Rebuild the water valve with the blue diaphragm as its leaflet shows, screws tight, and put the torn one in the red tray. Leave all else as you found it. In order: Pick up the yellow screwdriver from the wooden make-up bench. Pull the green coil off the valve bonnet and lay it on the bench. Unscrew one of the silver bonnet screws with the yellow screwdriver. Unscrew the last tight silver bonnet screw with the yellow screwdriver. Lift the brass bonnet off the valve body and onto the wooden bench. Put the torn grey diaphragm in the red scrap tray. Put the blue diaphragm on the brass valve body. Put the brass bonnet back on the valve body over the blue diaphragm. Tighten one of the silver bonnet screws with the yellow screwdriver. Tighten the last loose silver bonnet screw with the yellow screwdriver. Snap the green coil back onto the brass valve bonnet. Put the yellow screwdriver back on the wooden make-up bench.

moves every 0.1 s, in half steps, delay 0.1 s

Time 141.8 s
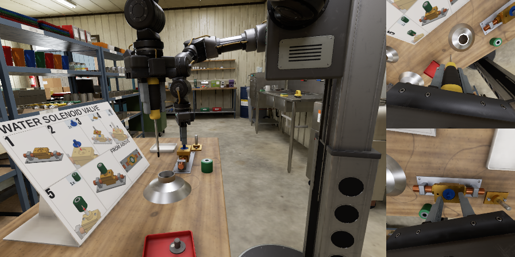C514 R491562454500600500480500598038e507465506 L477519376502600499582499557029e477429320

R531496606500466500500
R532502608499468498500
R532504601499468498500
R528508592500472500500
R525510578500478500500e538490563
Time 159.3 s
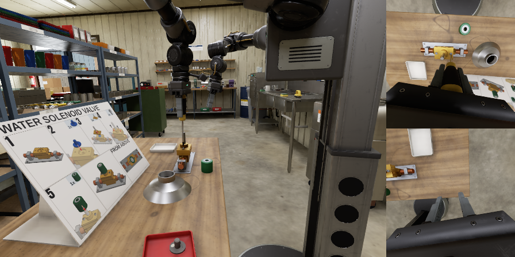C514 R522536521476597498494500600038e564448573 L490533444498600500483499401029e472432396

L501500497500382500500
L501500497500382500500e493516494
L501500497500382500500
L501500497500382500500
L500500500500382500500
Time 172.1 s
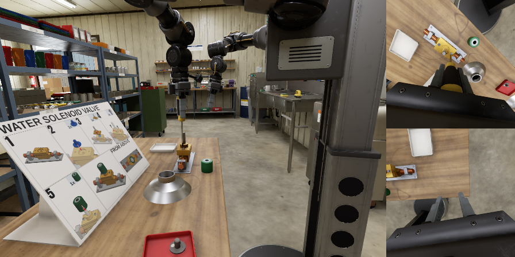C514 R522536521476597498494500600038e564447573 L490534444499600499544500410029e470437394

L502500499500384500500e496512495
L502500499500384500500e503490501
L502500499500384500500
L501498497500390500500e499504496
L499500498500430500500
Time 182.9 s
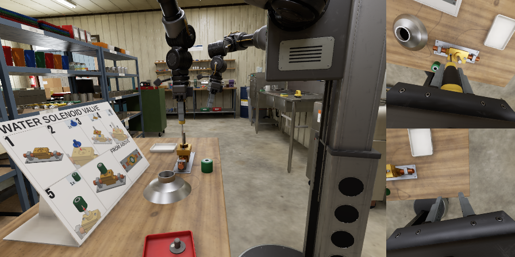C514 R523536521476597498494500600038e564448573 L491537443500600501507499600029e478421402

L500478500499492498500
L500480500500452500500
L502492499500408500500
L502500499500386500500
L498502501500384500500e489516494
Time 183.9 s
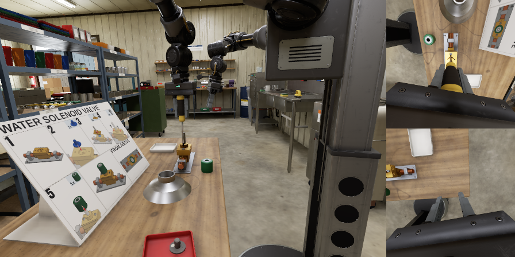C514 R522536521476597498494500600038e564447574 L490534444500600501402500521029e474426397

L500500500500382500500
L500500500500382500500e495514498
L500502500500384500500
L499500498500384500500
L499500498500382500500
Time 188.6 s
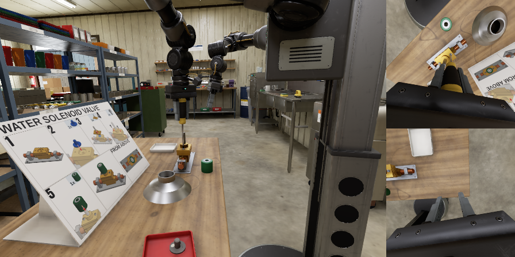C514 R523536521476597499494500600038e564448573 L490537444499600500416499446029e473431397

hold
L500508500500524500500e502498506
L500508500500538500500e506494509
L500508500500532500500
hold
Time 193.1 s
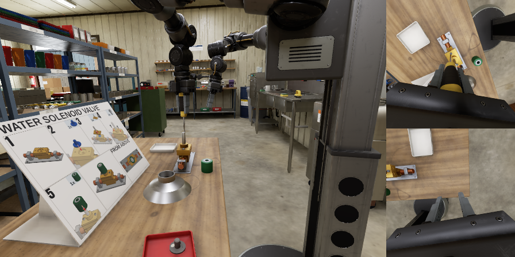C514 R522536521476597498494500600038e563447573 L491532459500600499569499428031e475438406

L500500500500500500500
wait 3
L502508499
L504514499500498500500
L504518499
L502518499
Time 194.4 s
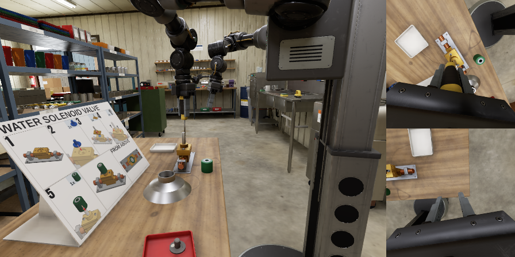C514 R523536521475597499494500600038e563447573 L492536459499600498554499416031e476439408

L499510503502612499500e509478505
L500510500502612499500e509480507
L501508502500612500500e509480507
L501508502500614500500e513480510
L501508502499612498500
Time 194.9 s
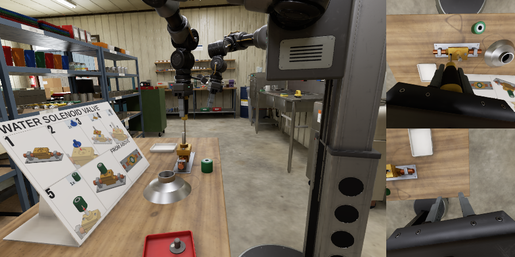C514 R523536521475597499494500600038e563447573 L492536459498600500457499410031e478432410

L500508500500612500500
L502508499502614499500
L500510500502612499500e500500500
L501510502499612498500e501502502
L500510500499612498500e495510498
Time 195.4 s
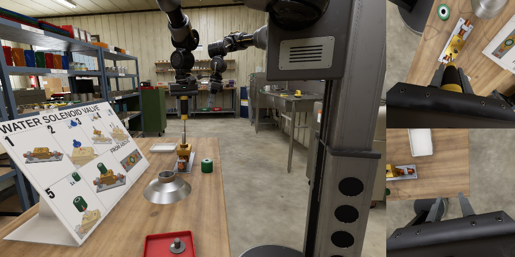C514 R523536521475597499494500600038e564447573 L492536459499600501400499490031e481428411

L502510499502612499500e497506499
L502510499502612499500e494510496
L502510499502614499500e498506501
L500510500499612498500e496508500
L500510500499612498500e498506501
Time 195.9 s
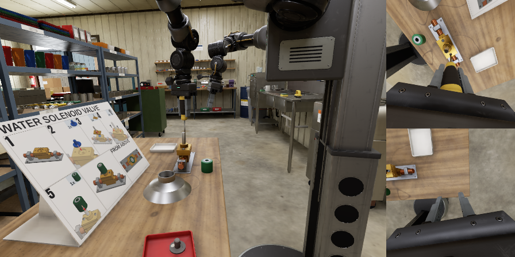C514 R523536521475597499494500600038e564447573 L492536459500600501440499580031e481427411

L500510500499612498500
L502510499501606497500
L502510499502568499500
L502510499502524499500
hold
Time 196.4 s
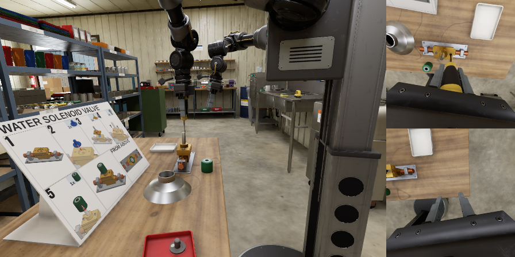C514 R523536521475597499494500600038e564448573 L492536458500600500525500597031e483425412

L500510500499502498500
hold
hold
L500494500
L501482502501492497500
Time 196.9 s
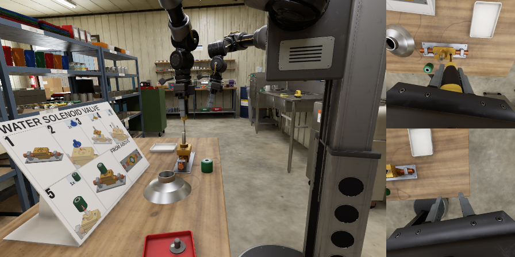C514 R523536521476597499494500600038e564448573 L492536459500600500528500596031e483425412

L501480502501452497500
L500492500500408500500
L501500502500386500500
L499500503500384500500
L498500501500382500500
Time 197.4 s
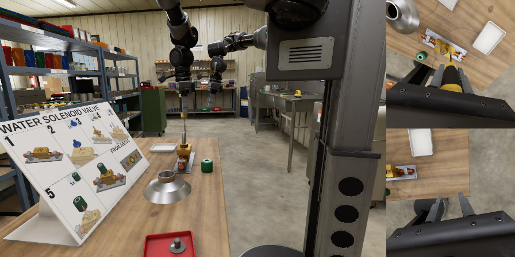C514 R522536521476597498494500600038e564447573 L492533459501600501472500596031e480427409

L498502501501384502500e490522496
L500502500499384503500
L500502500500382500500
L499500498500382500500
L497502499500382500500
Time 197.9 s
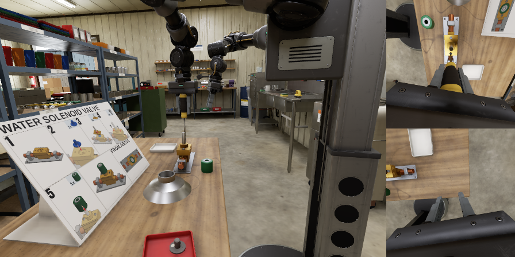C514 R522536521476597498494500600038e564447573 L492534459500600501402499520030e477434407

L497502499500382500500e495518498
L499500498500382500500
L499500498499384503500
L500500500498382501500e499508503
L499500498500382500500e501500502
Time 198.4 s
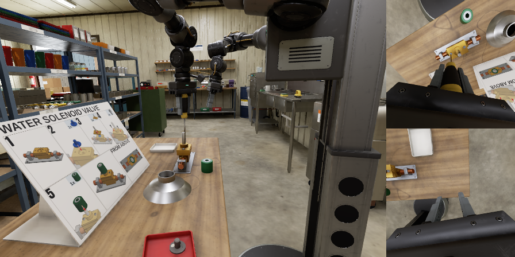C514 R522536521476597498494500600038e564447573 L491534459499600500438499422030e475440406

L501500497501384502500e500498500
L501500497501382502500e500500500
L502500499500382500500e501500502
L502500499500382500500e503494503
L501500497500382500500
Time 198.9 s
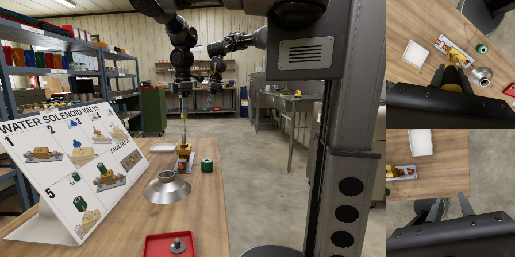C514 R522536521476597498494500600038e564447573 L491534459499600499541499409030e475440407

L501500497500384500500e499498498
L500500500500390500500e500496500
L500498500500430500500
L502500499
L500500500500496500500
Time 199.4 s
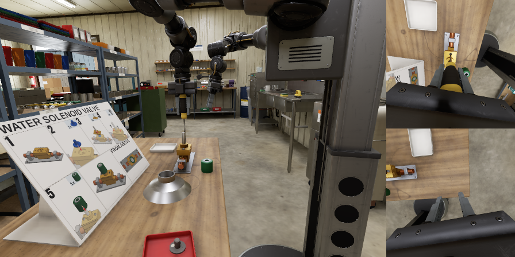C514 R522536521476597498494500600038e564447573 L492534459500600498598500480030e475440407

hold
hold
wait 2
L502508499
L501516497
L499514498500506500500
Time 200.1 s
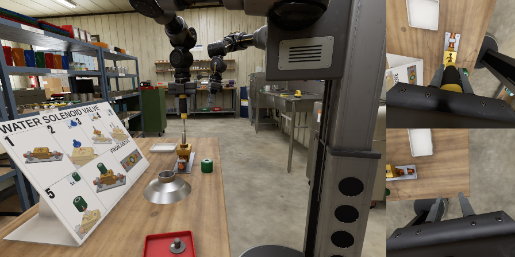C514 R522536521476597498494500600038e564447573 L492535459500600498598500481030e475441407

L499508498500520500500
L497506499500560500500
L498506501500598500500e511478511
L498506501500616500500
L498506501500622500500
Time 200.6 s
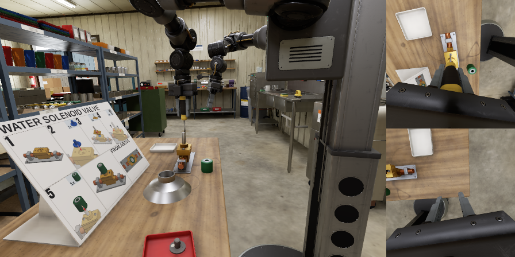C514 R522536521476597499494500600038e563447573 L492536458500600499583499444030e475439407

L498506501500622500500
L501506502500620500500e513476512
L501508502501622502500
L501508502501624502500
L501508502500622500500e514476509
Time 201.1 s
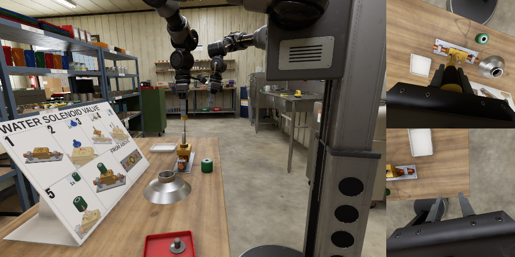C514 R522536521476597499494500600038e563447573 L492536459499600499487499401030e479432410

L500508500501622497500e512480508
L500508500502620499500e502494499
L500508500500622500500e497504499
L500508500500622500500e494510496
L500508500502622499500e497504497
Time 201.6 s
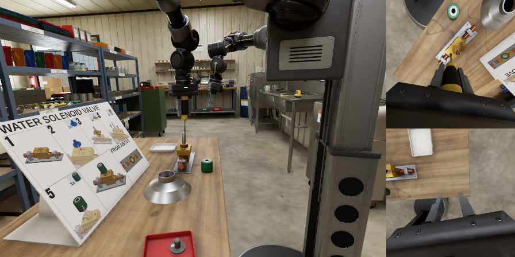C514 R523536521476597499494500600038e564448573 L492536459499600500405499468030e481428411

L502508499502622499500e497506497
L502508499500622500500e501500502
L500508500499622498500e498506501
L500508500499620498500e495510498
L499508498501622497500e495510498
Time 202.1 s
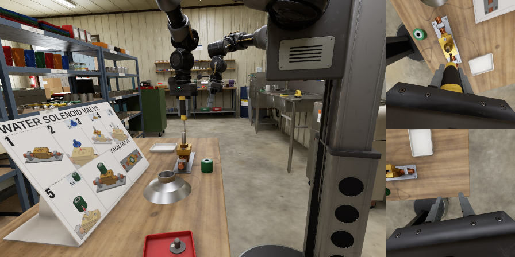C514 R522536521475597499494500600038e564447573 L492536459500600500430500571030e481427411

L501508497502614499500e501502504
L502508499502574499500e504498505
L500508500500528500500
hold
hold
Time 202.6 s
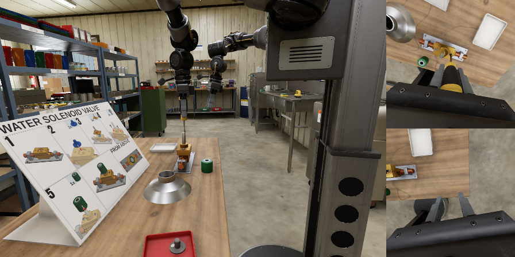C514 R523536521476597499494500600038e564448573 L492536459501600500498500600030e481427411

L500492500
L500482500502492499500
L500482500500452500500
L500492500500408500500
L501500502500388500500
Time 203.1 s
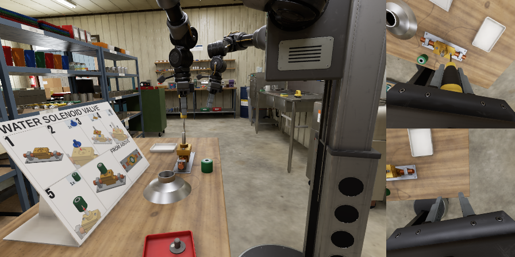C514 R522536521476597498494500600038e564447573 L492534459501600500484500599030e481426410

L498502501500384500500
L498502501500384500500
L500502500500382500500
L500502500501382502500e492520497
L500500500501382502500
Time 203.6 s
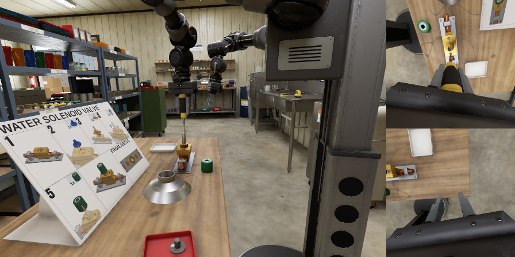C514 R522536521476597498494500600038e564447573 L492534459500600501406500534030e477433407

L500498500500382500500
L500500500500384500500
L498500501500382500500
L498500501500382500500e499514503
L499500498500382500500e505496507
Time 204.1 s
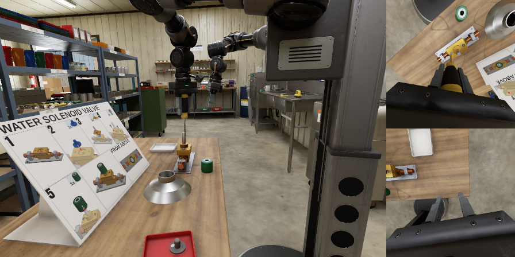C514 R522536521476597498494500600038e564447573 L492534459499600501427500432030e475440406

L501500497498384501500
L501500497500382500500e504496505
L499500498500382500500
L499500498500384500500e500498500
L499500498500382500500e501498502
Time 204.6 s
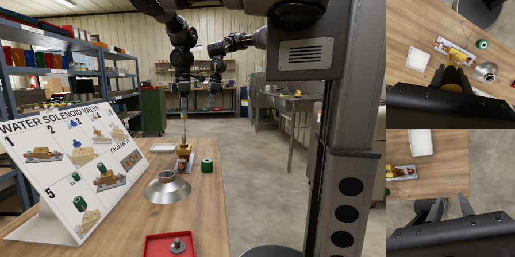C514 R522536521476597498494500600038e564448573 L491534459499600499526499404030e475440407

L499500498500382500500e501502502
L502500499500380500500e500500500
L501500497500380500500
L501498497500390500500e499498498
L501500497500430500500e506484504
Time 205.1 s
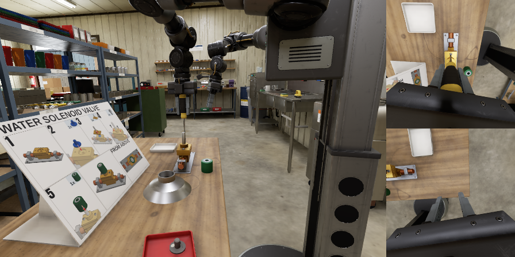C514 R522536521476597498494500600038e563447573 L491534459500600498598500479030e475440406

hold
L503498501500496500500
hold
L500500500
hold
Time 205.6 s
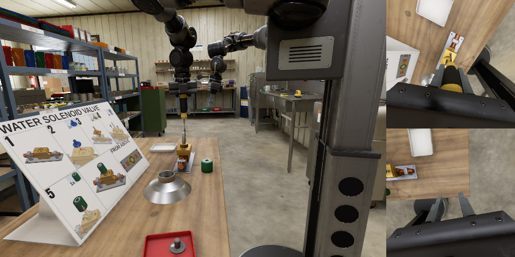C514 R522536521476597498494500600038e564447573 L492534459501600498599500511030e475438407

hold
hold
L501510497500498500500
L501520497
L499516498500506500500
L499508498500522500500
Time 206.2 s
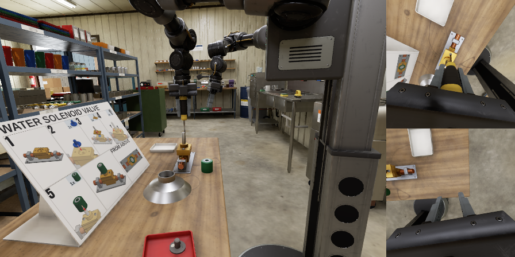C514 R522536521476597498494500600038e564447573 L492536458500600499599500511030e475440407

L497508499500558500500
L498508501500592500500
L498508501500610500500e511480511
L498508501500614500500e515476516
L499508503500616500500e514476514
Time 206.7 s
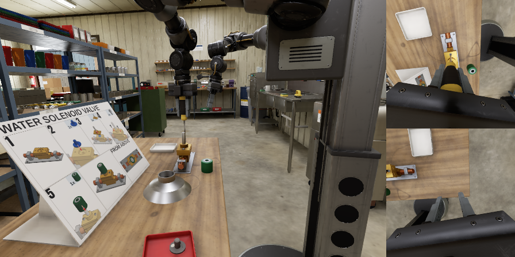C514 R522536521476597499494500600038e563448573 L491536458500600499583499444030e476437408

L501508502500614500500e514480514
L500508500500614500500e513480512
L500508500500614500500e513480510
L500508500500616500500e513482510
L500508500500614500500e503496503
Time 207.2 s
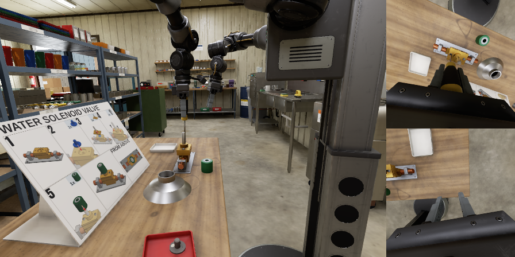C514 R523536521476597499494500600038e563447573 L492536459499600499492499400030e480430411

L500508500500614500500
L502508499500616500500e494508496
L501508497500614500500
L501508497499614498500e497506497
L499508498499614498500e497506497
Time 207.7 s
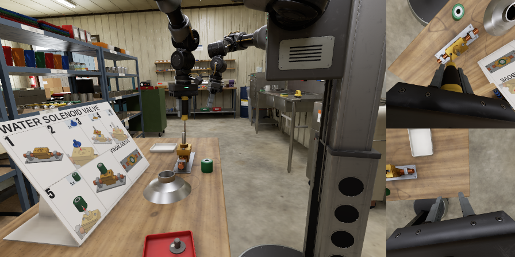C514 R522536521476597498494500600038e564447573 L492536459499600501410499457030e481428411

L502508499499614498500e501502502
L502508499499614498500e498506501
L502508499500616500500e498506501
L501508497499616498500e495510498
L499508498499614498500
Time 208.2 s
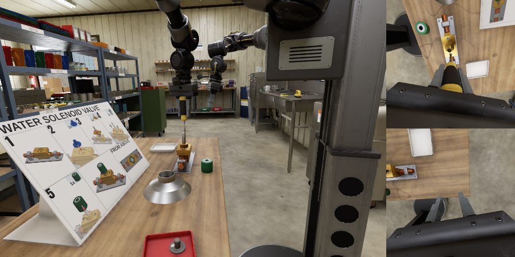C514 R522536521476597498494500600038e564447573 L492536459500600501417499556030e481428411

L499508498499616498500e497506499
L501508497499616498500e501502502
L499508498499614498500
L499508498499608498500
L499508498500568500500
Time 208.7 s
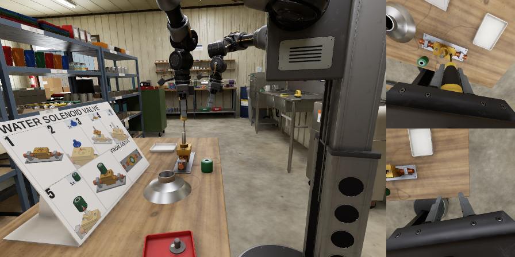C514 R522536521476597499494500600038e564447573 L492536458501600500508500600029e481427411

L501508497500526500500
hold
hold
L500492500
L500480500500492500500
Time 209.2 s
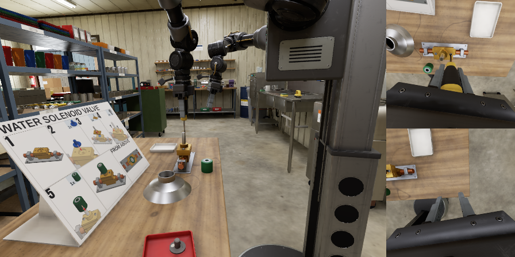C514 R522536521476597498494500600038e564448573 L492536458501600500527500596029e483425412

L501480502500452500500
L500492500500408500500
L500500500500386500500
L498502501500384500500
L500502500500384500500e486524493
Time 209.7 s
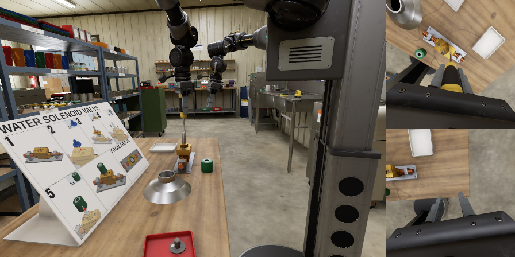C514 R522536521476597498494500600038e564447573 L492533459501600501461500592029e480426409

L500502500500384500500
L501500502501382502500
L498500501501382502500
L498500501500384500500e492520497
L500502500500382500500
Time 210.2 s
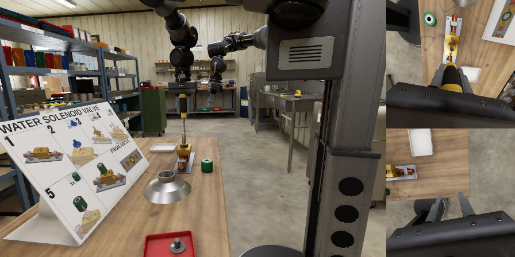C514 R522536521476597498494500600038e564447573 L492534459499600501400499509029e477433407

L500500500500380500500
L502502499500382500500
L499500498500384500500
L499500498500382500500e501506504
L499500498500382500500e504496505
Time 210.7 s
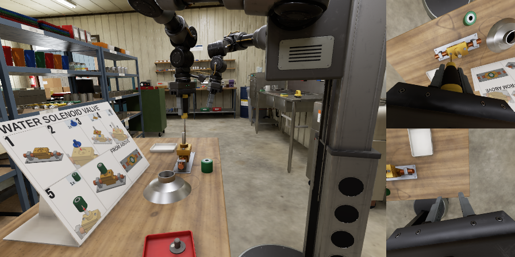C514 R522536521476597498494500600038e564447573 L492534459499600500447500415029e474440406

L499502498498384501500
L500500500500382500500e501500502
L500500500500382500500e501498502
L499500498500384500500e503494503
L499500498500382500500e500500500
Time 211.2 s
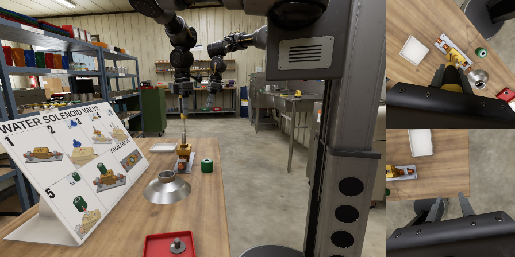C514 R522536521476597498494500600038e564447574 L491534459499600499551499414029e475440407

L501498497500382500500e499500498
L502498499500390500500e499498498
L502500499500430500500
hold
L499500498500496500500
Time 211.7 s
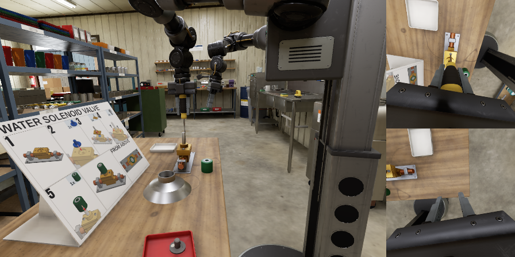C514 R522536521476597498494500600038e564447573 L492534459500600499598500481029e475440406

hold
hold
L502498499
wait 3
L500512500
L502522499500504500500
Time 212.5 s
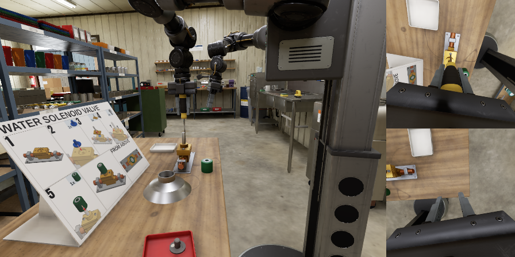C514 R522536521476597498494500600038e564447573 L492534458500600499598500481029e475440406

L502518499500512500500
L500510500500524500500e505494507
L500510500500560500500
L500510500500598500500
L499510498499618498500
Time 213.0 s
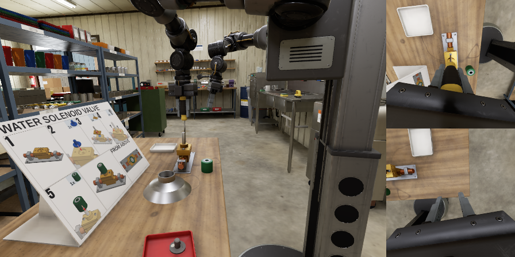C514 R523536521475597499494500600038e563447573 L492536458499600499587500451029e475439407

L499510498499622498500e510480509
L500510500500622500500e513474512
L500510500500620500500e513476512
L500510500498622501500e514480514
L502510499498622501500e513482512
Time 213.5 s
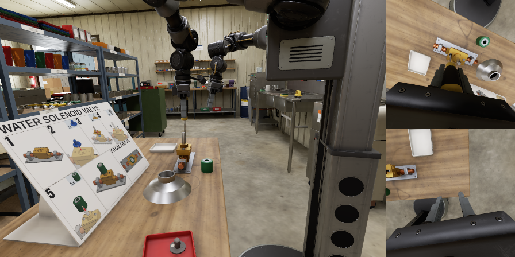C514 R523536521475597499494500600038e563447573 L492536459499600500496500400029e478432409

L500510500500624500500e515478511
L499508498499622498500e503496503
L499508498499622498500
L501508497500622500500e497506499
L502510499500620500500e498506501
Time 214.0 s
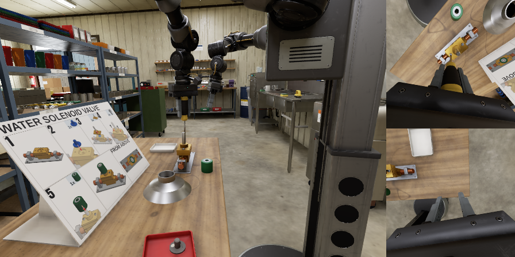C514 R522536521476597498494500600038e564447573 L492536459499600501408500461029e481428411

L502510499500622500500e496512500
L502510499499622498500e499506503
L502510499499622498500e499508503
L501510497499620498500e501504504
L501510497499620498500e498508501
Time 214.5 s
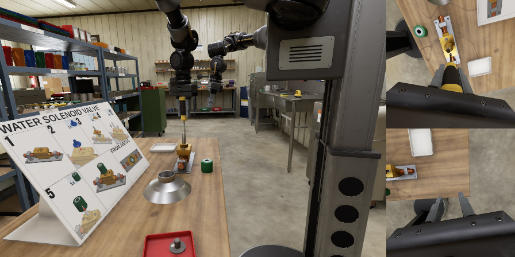C514 R522536521476597499494500600038e564447573 L492536459500600501424499565029e480428411

L501510497499622498500e499508503
L501510497499614498500
L501510497499572498500
hold
hold
